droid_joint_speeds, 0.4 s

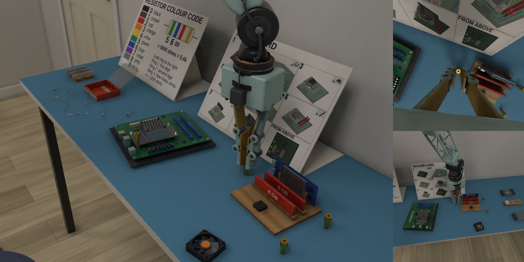R joints 39 57 93 0 30 -49, 686 -530 53, 0 0 -100, 17 -98 0, 14. Torso joints 232. Camera 75 -1125 632, 52 68 -51, 79 -61 0

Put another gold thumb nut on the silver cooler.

[0.00, -0.07, 0.01, 0.00, 0.05, 0.00, 0.94, 0.000]
